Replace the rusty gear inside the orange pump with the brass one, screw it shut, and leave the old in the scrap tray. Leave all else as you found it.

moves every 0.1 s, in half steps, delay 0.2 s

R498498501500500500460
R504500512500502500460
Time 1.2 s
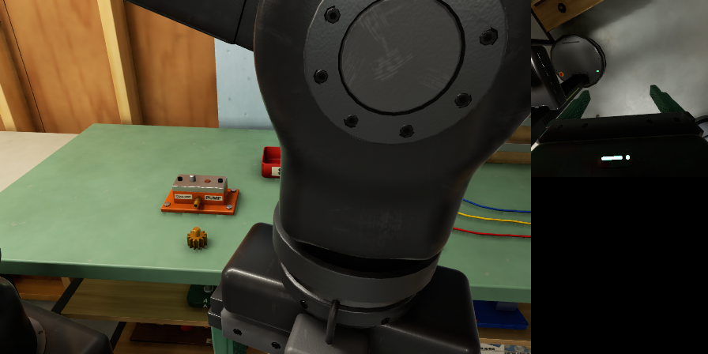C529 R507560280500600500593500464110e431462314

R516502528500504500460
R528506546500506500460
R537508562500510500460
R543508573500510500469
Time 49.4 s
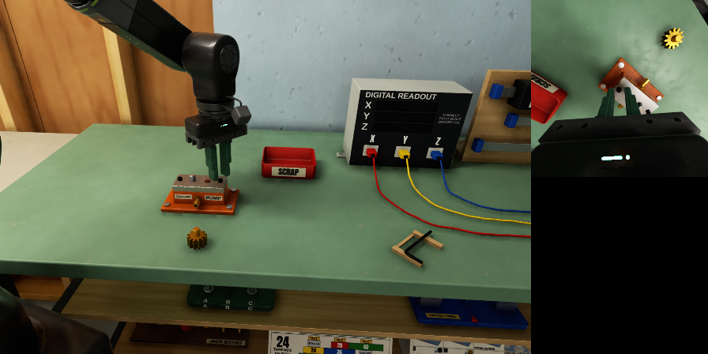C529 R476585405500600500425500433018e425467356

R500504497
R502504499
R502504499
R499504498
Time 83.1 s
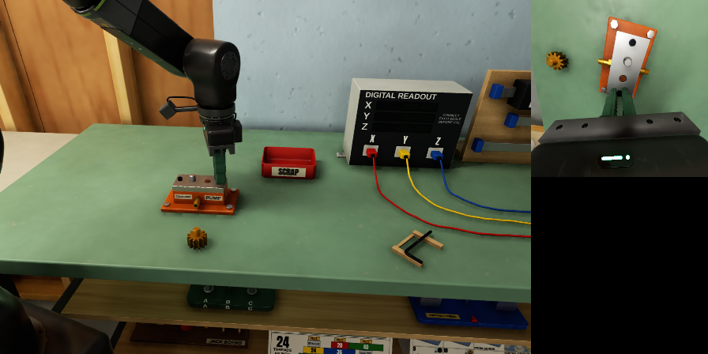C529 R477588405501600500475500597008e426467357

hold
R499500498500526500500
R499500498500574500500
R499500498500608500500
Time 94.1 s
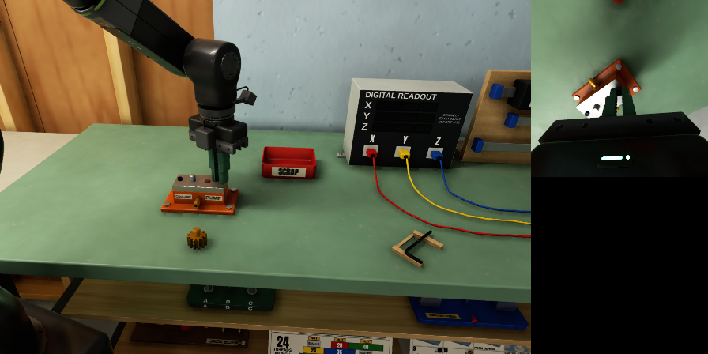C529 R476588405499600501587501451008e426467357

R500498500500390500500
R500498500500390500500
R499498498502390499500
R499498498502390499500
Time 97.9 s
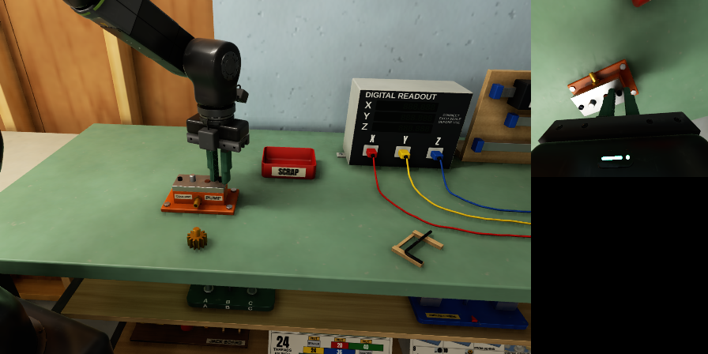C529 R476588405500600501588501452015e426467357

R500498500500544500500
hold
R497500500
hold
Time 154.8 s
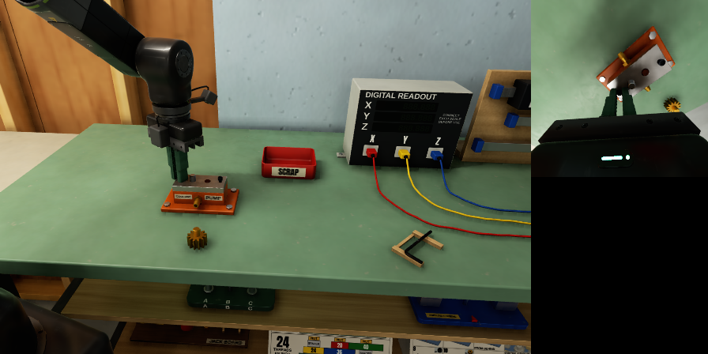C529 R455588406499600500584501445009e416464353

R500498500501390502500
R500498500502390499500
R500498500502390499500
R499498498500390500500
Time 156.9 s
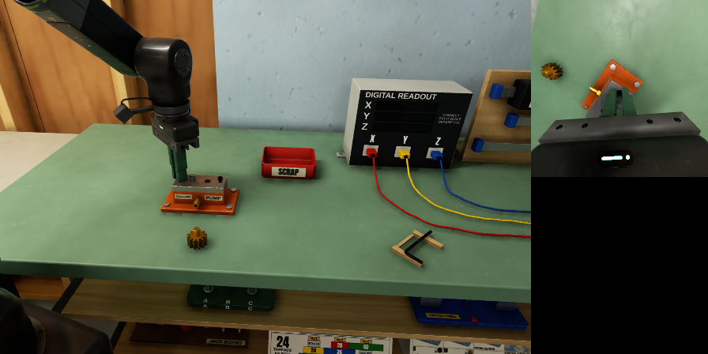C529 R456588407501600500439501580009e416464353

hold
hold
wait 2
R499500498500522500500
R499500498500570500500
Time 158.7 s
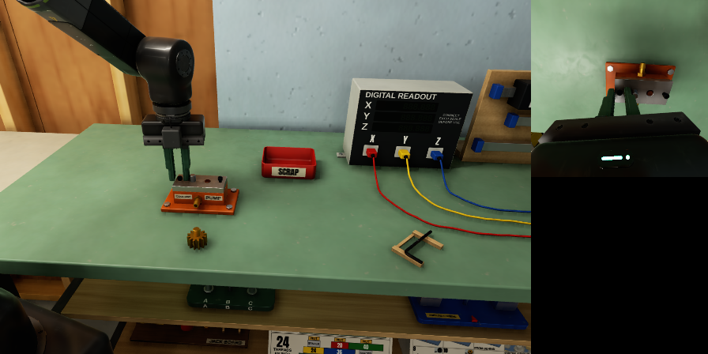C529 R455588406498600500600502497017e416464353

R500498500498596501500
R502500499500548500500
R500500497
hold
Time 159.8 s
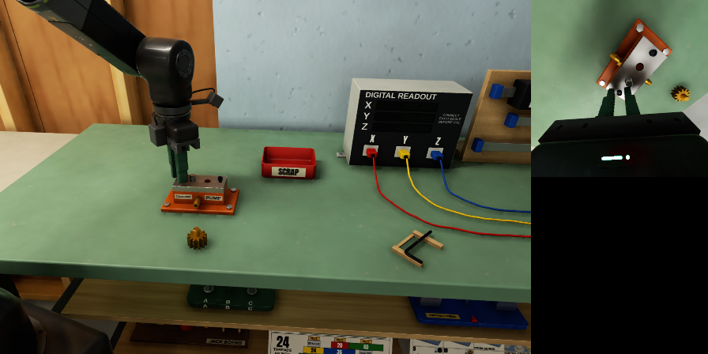C529 R455588406498600500560501420017e416464353

R499498498500500500497
hold
R500500500500500500497
hold
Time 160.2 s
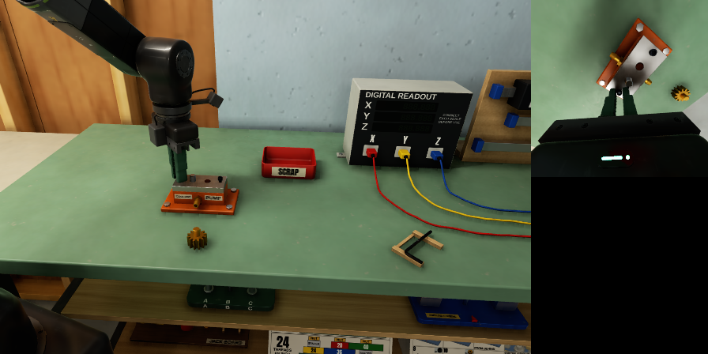C529 R455588406498600500560501420011e416464353

hold
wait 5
R499500498502478499500
R499500498502434499500
R499498498500402500500
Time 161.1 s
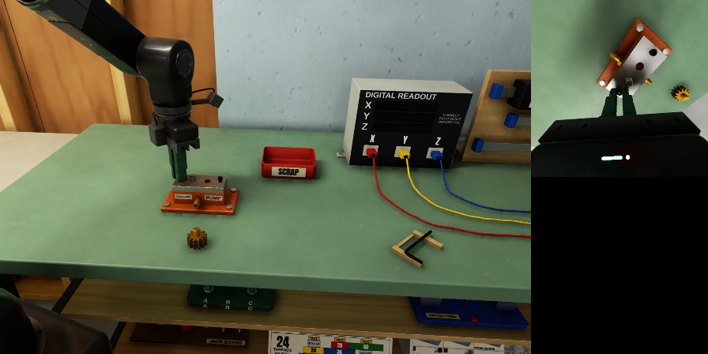C529 R455588406498600500562501422009e416464353

R499498498500392500500
R500498500500390500500
R500498500500390500500
R500498500502390499500
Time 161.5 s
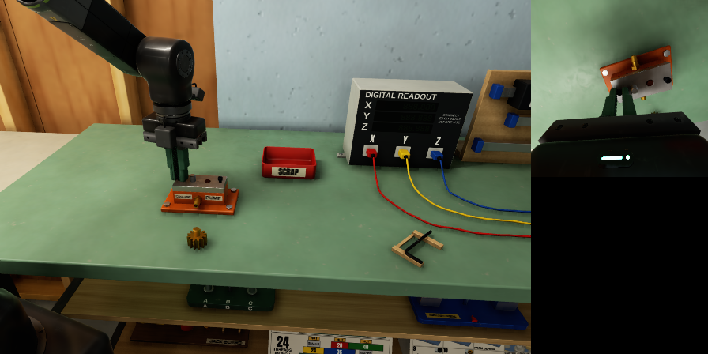C529 R455588406498600499598501482009e416464353

R499498498502390499500
R499498498500390500500
R499498498500390500500
R499500498501390502500
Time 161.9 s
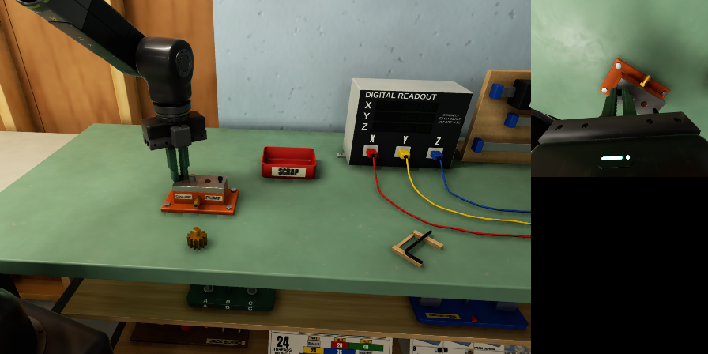C529 R456588406500600499579501561009e416464354

R499500498501390502500
R499498498500390500500
R499498498502390499500
R499498498502390499500
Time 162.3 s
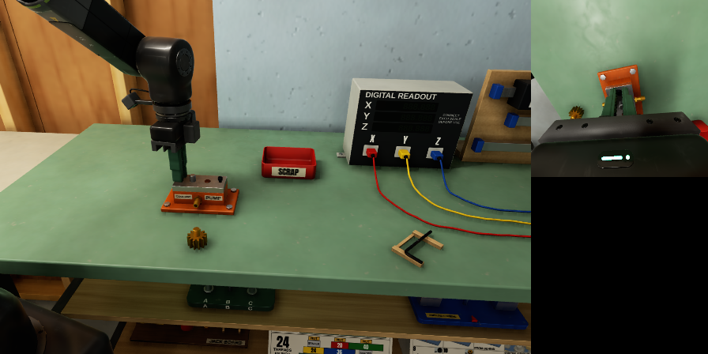C529 R456588406500600499508501600009e416464354

R499500498500410500500
R499500498500454500500
hold
hold
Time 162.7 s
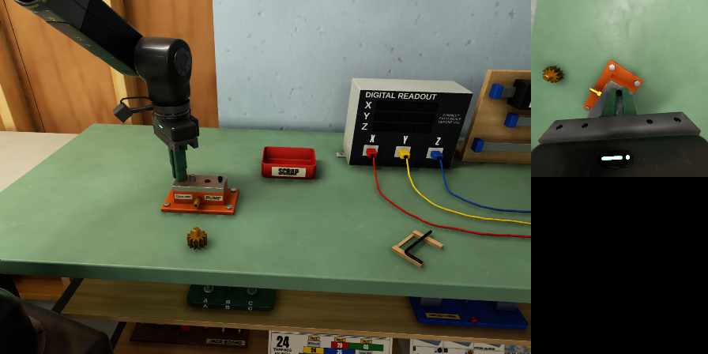C529 R456588407501600500441501580009e416464353

R499498498500500500500
R499496498
hold
hold
R499498498500500500507
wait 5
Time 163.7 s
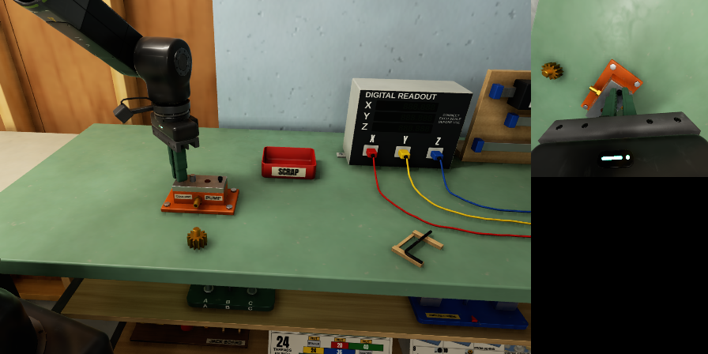C529 R456588407501600500439501579013e416464353

hold
R499500498500518500500
R499500498500564500500
R499500498500602500500
R500500497500616500500
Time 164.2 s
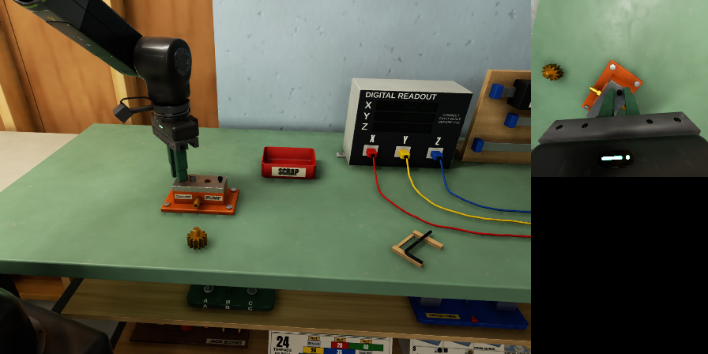C529 R456588407501600500444501583016e416464353

R500498497500618500500
R499498498500618500500
R497500500500618500500
R500500500498618501500
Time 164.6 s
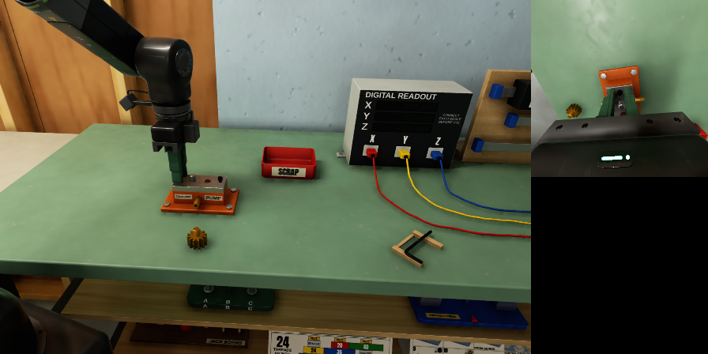C529 R456588406500600499522501597016e416464353

R500500500498618501500
R499500498500618500500
R498498497500618500500
R499498498500618500500
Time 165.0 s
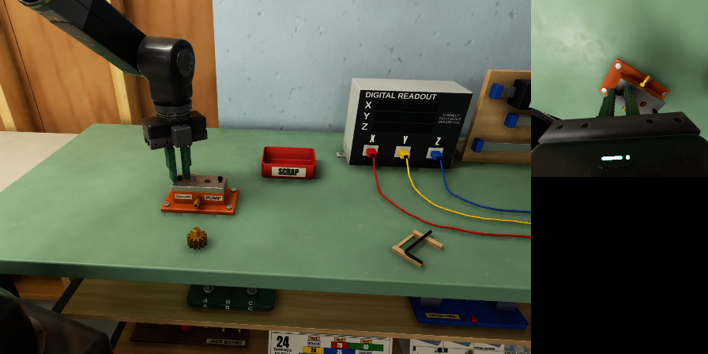C529 R456588406499600499590502543016e416464354

R498500501500618500500
R497500500498618501500
R499498498498600501500
R502498499500554500500
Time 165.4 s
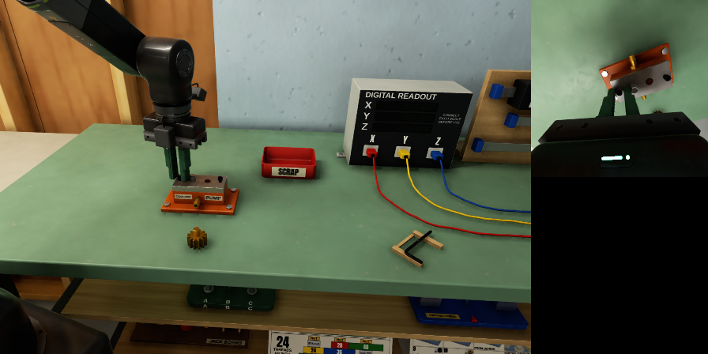C529 R455588406498600500590501456016e416464353

hold
R499500498500502500500
hold
hold
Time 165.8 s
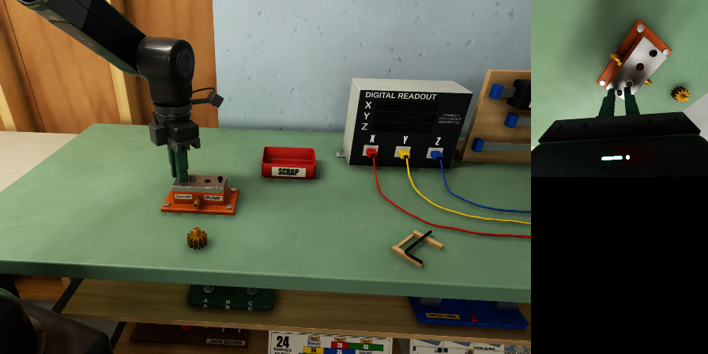C529 R455588406498600500561501421016e416464353

R499498498500500500497
hold
hold
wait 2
R500500500500498500497
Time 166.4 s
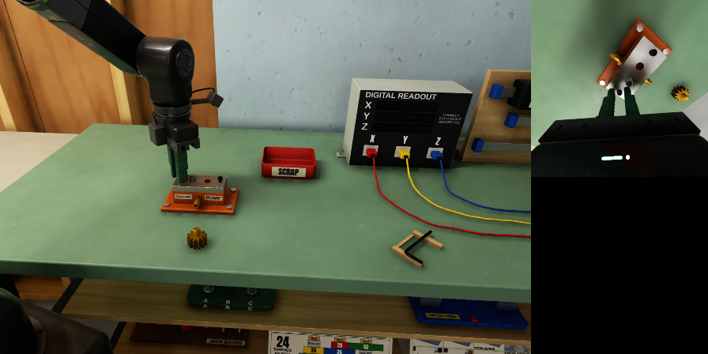C529 R455588406498600500560501420013e416464353

hold
R499500498502500499497
hold
hold
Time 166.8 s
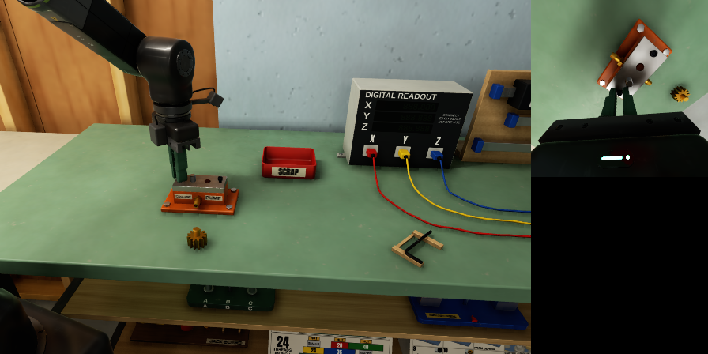C529 R455588406498600500561501421009e416464353

hold
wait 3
R499498498500484500500
R499498498500440500500
R499498498500404500500
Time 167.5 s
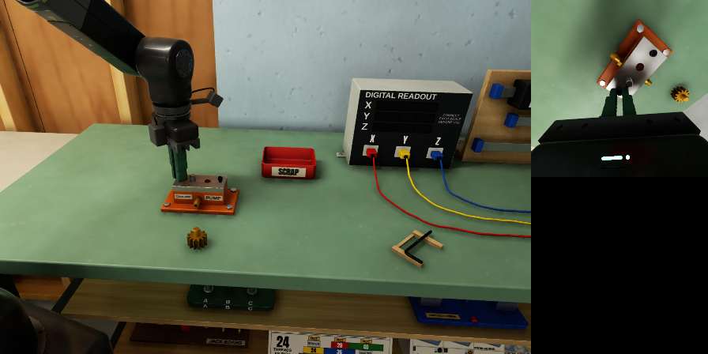C529 R455588406498600501562501422009e416464353

R499498498500392500500
R499498498500390500500
R499498498500390500500
R499498498500390500500
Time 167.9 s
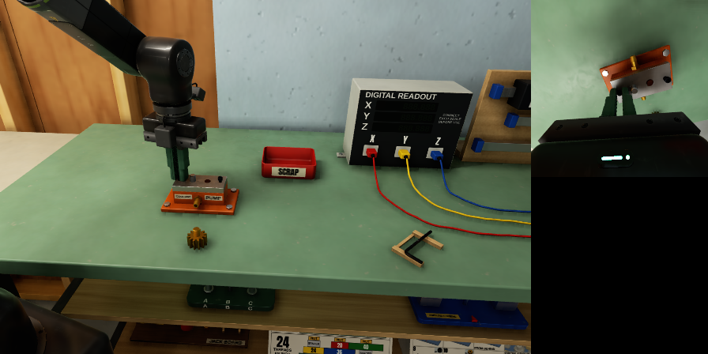C529 R455588406498600500598502480009e416464353

R499498498500390500500
R499498498500390500500
R499498498500390500500
R499498498502390499500
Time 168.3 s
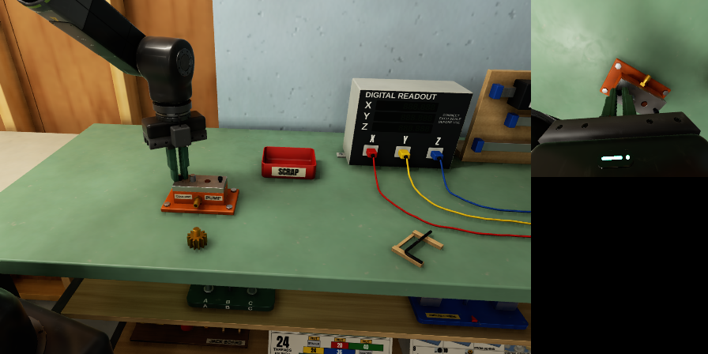C529 R456588406499600498580502560009e416464354

R499498498502390499500
R499498498500390500500
R499498498500390500500
R500498500500390500500
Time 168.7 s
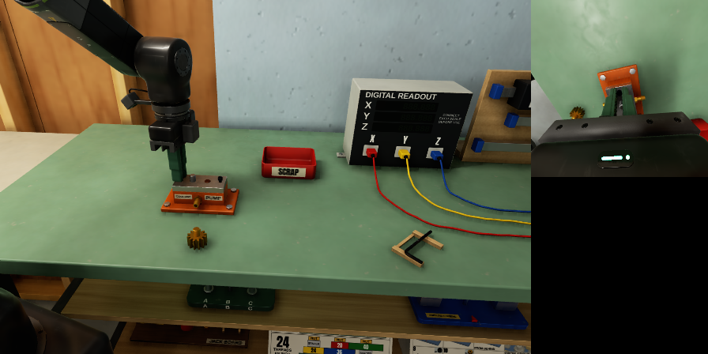C529 R456588407501600499509501600009e416464353

R500498500500406500500
R500498500500450500500
R500498500500486500500
hold
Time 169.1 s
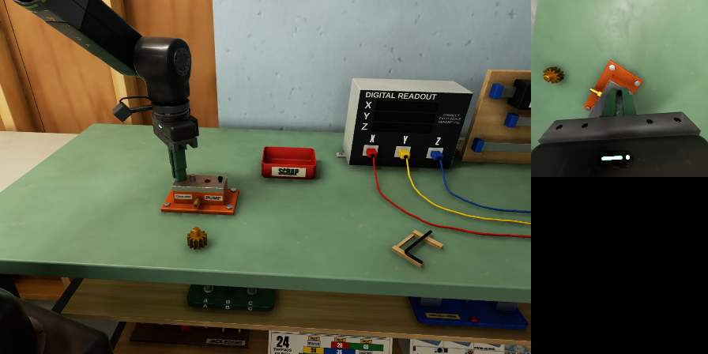C529 R455588407501600499441501581009e416464353

hold
R499496498500500500500
hold
hold
R499498498500500500508
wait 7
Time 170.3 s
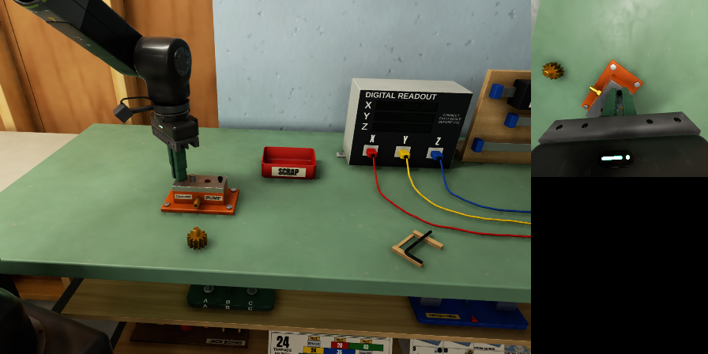C529 R455588407501600499439502579009e416464353

hold
hold
R499500498500526500500
R499500498500574500500
R500500497500608500500
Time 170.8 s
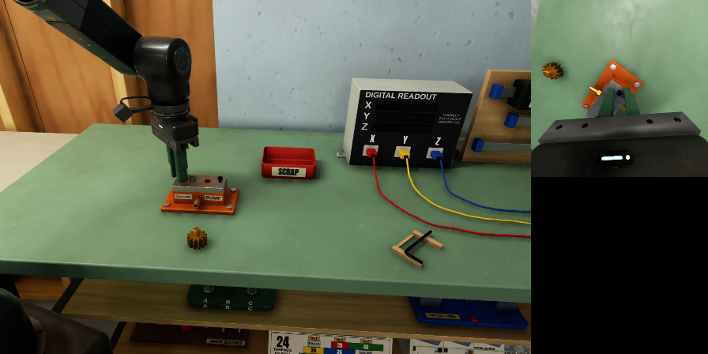C529 R455587407501600499441502581017e416464353

R500500497500618500500
R499500498500618500500
R497498500500618500500
R499498498498618501500
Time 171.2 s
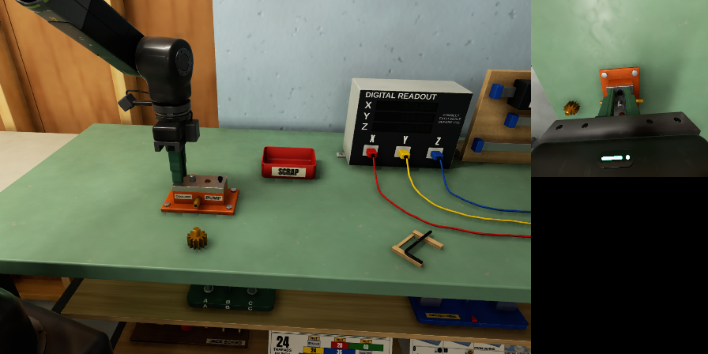C529 R456588406500600499516501599017e416464354

R499500498498618501500
R500500500500618500500
R500498500500618500500
R499498498500618500500
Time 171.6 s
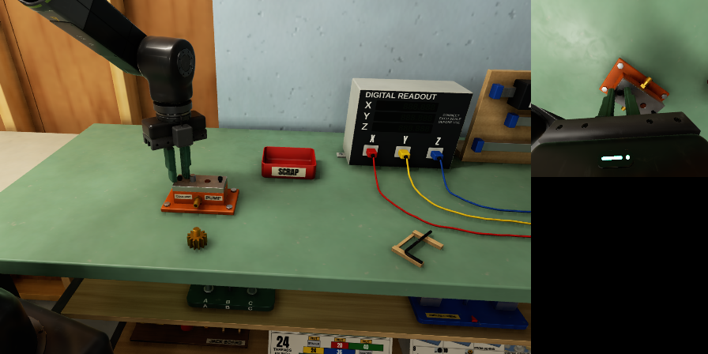C529 R456588406498600499587502549017e416464354

R497500500500618500500
R497500500498618501500
R500498500498618501500
R500498500500592500500
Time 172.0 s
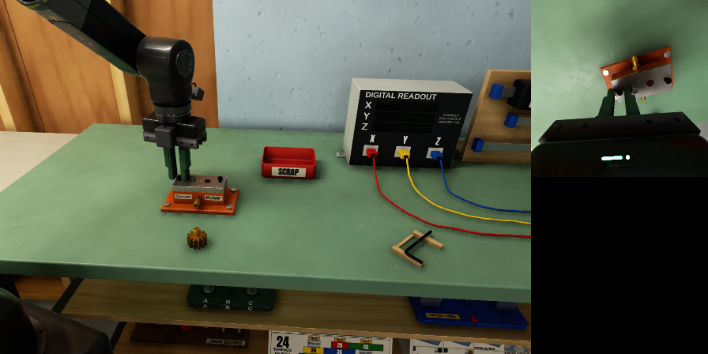C529 R455588406498600500593502462017e416464353

R499500498500544500500
hold
hold
hold
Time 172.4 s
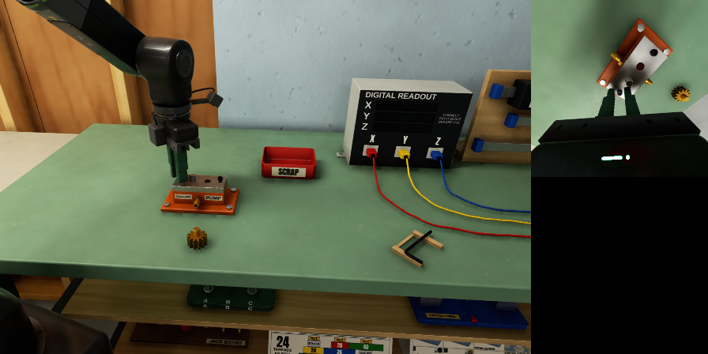C529 R455588406498600501561502421017e416464353

hold
R500498500502500499497
hold
R499498498500500500500
hold
R499500498500500500497
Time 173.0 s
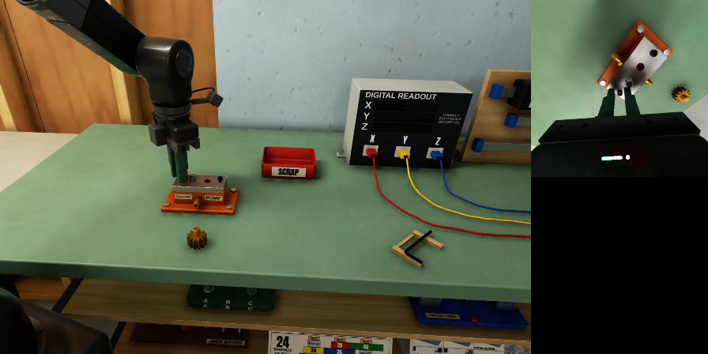C529 R455588406498600501561502421017e416464353

hold
R499500498500500500497
hold
hold
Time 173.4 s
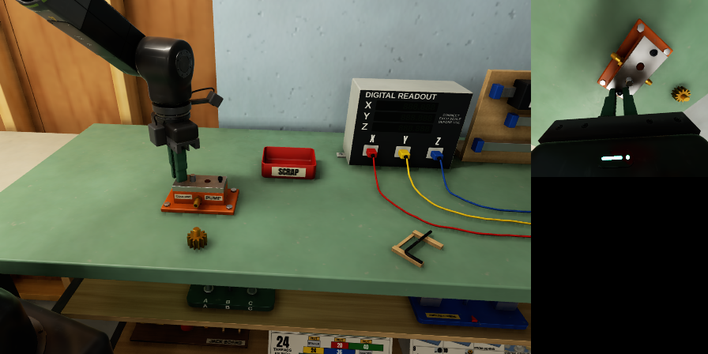C529 R455588406498600501561502421011e416464353

hold
R500498500500500500497
hold
hold
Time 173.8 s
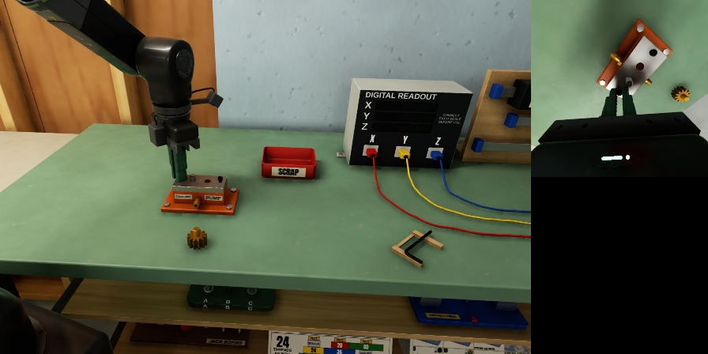C529 R455588406498600501561502421009e416464353

hold
R500498500500476500500
R499498498500436500500
R499498498502408499500
R499498498502400499500
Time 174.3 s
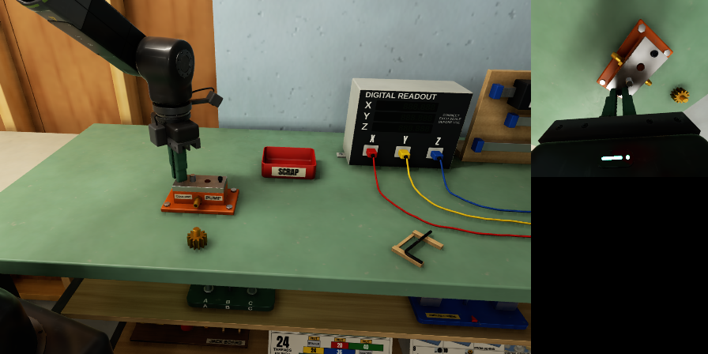C529 R455588406498600501566502425009e416464353

R499498498500400500500
R499498498500398500500
R499498498500398500500
R499498498500398500500
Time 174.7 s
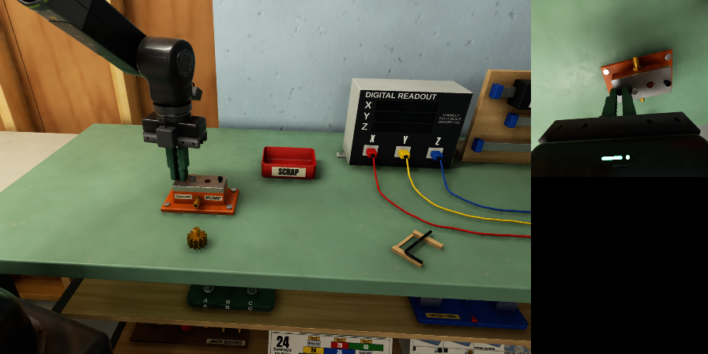C529 R455588406498600499599502488009e416464353

R499498498500398500500
R499498498500400500500
R499498498500406500500
R499498498501442502500
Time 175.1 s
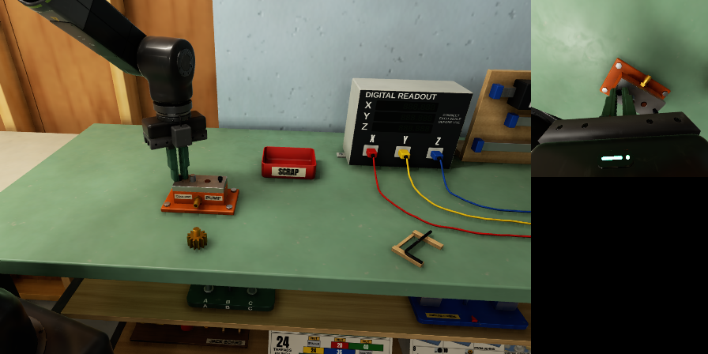C529 R456588406499600498579502561009e416464354

R499498498501480502500
hold
hold
R499496498500500500500
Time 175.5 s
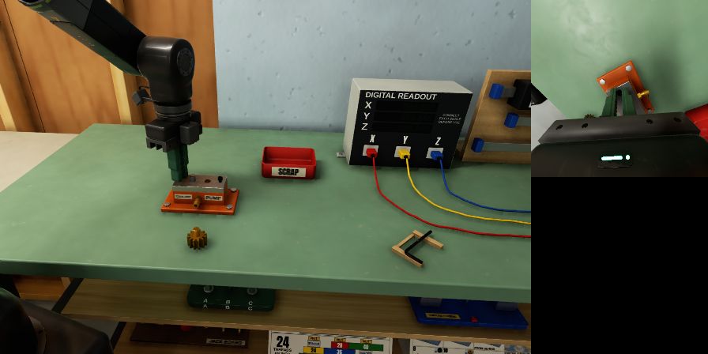C529 R456588406499600498544502590009e416464354

hold
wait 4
R499496498500500500508
hold
hold
